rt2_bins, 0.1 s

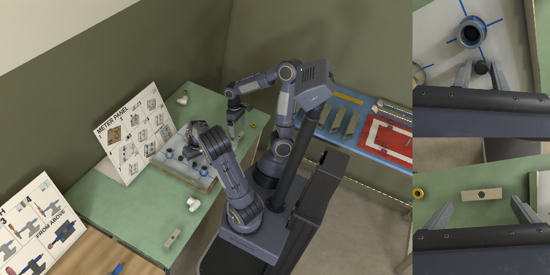R 303 -280 78, -31 2 -95, 5 100 0, 102. L 371 45 76, 0 0 -100, 45 89 0, 33. Base. Camera -79 997 1296, 28 -65 -70, -87 -48 10

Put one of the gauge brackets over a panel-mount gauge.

0 128 128 128 128 128 128 19 128 129 128 129 126 172 178 128 128 128
